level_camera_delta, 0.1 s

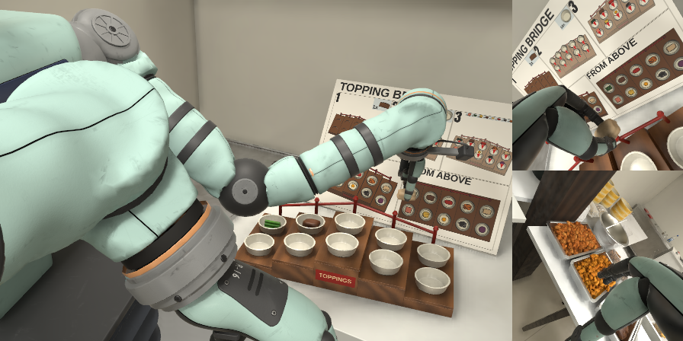R 13 273 221, 0 100 0, 98 0 -19, 81, tips 13 -10 103, 18 89 104, 3 89 105. L 281 416 791, -1 100 1, -20 0 -98, 9, tips 13 -24 105, 13 -54 105, 6 -37 59. Base. Camera 557, 0 43 90, 100 0 0

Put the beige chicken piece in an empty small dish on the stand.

R500500500 L525511469499510499496t500497500i500502499m500500500
